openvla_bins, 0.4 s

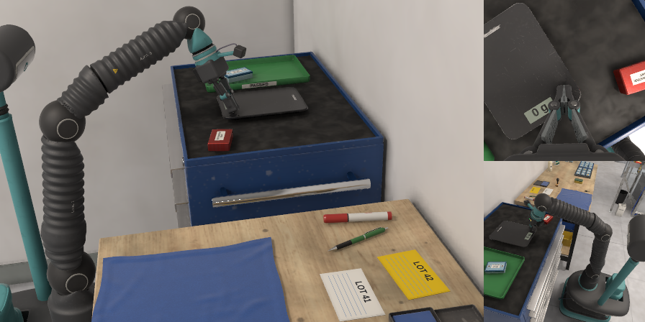R -24 -139 1617, 45 85 26, -37 44 -82, 0. Camera 1605, -6 -89 -45

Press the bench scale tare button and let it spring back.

127 119 120 128 128 128 0
